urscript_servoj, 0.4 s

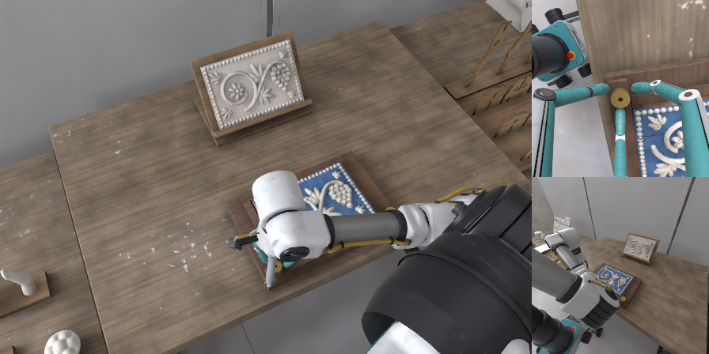R joints 5 40 -44 137 33 -107 116, 313 -176 61, 0 0 -100, 57 -82 0, 37, tips 0 -25 199, 22 12 200, -22 13 199. Torso joints 512. Base. Camera 51 97 997, 40 -37 -84, -68 -73 0
servoj([0.0821, 0.7067, -0.7688, 2.3884, 0.5733, -1.8624, 2.0190])
rq_move(200)
set_thumb([0.000, -0.025, 0.199])
set_index([0.022, 0.012, 0.200])
set_middle([-0.022, 0.013, 0.199])
set_torso([0.512])
set_base([0.000, 0.000, 0.0000])

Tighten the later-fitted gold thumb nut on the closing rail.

servoj([0.2590, 0.8533, -0.9770, 2.4044, 0.6819, -1.7366, 1.2361])
rq_move(201)
set_middle([-0.022, 0.013, 0.200])
set_torso([0.511])
